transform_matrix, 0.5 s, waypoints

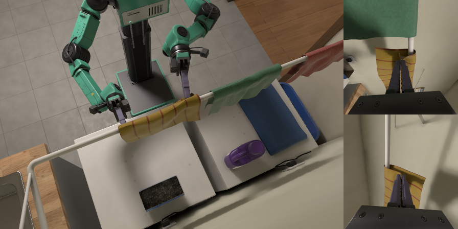R 694 -283 1472, 83 -1 56, 56 0 -83, 2. L 687 -71 1516, 96 -29 3, -4 0 100, 3. Camera 948 -281 2245, -29 18 -94, 40 92 6
right matrix: -0.002 0.558 0.830 0.694 -1.000 0.003 -0.005 -0.283 -0.005 -0.830 0.558 1.472; gripper: 0.002
left matrix: 0.289 -0.036 0.957 0.687 0.957 0.000 -0.289 -0.071 0.010 0.999 0.035 1.516; gripper: 0.003

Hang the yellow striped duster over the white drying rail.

right matrix: -0.003 0.559 0.829 0.696 -1.000 0.003 -0.005 -0.283 -0.006 -0.829 0.559 1.465; gripper: 0.014
left gripper: 0.000
